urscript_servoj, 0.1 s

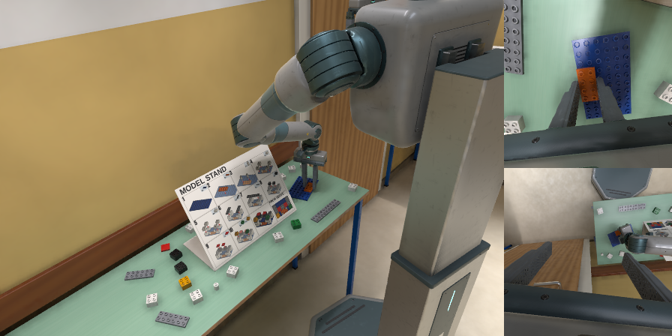R joints 88 50 -58 127 108 -115 80, 454 -259 566, 0 0 -100, 0 100 0, 128. L joints 53 8 -100 80 -126 72 -155, 488 -45 28, 0 0 -100, 83 55 0, 31. Torso joints 915. Base. Camera -449 701 853, 76 -39 -52, -49 -87 -8
servoj([1.5394, 0.8718, -1.0185, 2.2094, 1.8867, -2.0003, 1.4009]) # right
rq_move(0) # right
servoj([0.9309, 0.1317, -1.7374, 1.4030, -2.1925, 1.2580, -2.6990]) # left
rq_move(194) # left
set_torso([0.915])
set_base([0.000, 0.000, 0.0000])

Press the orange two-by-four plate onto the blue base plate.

servoj([0.9273, 0.1294, -1.7395, 1.3961, -2.1949, 1.2532, -2.7006]) # left
rq_move(213) # left
set_base([0.000, 0.000, -0.0002])
